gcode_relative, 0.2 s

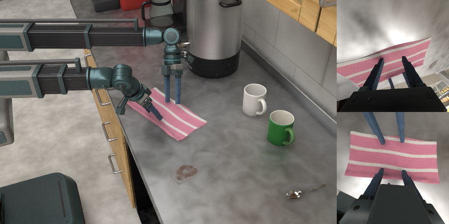R 636 -308 29, 45 17 -88, 37 -93 0, 52. L 728 -259 28, -18 -43 -88, 35 -87 35, 52. Camera 351 -1346 890, 24 74 -62, 94 -34 -4

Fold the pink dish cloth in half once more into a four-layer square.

T1 G91 G1 X2.0 Y0.5 Z-0.7 A0.0 B0.5 C0.0 S52.9
T2 G91 G1 X0.0 Y0.1 Z0.0
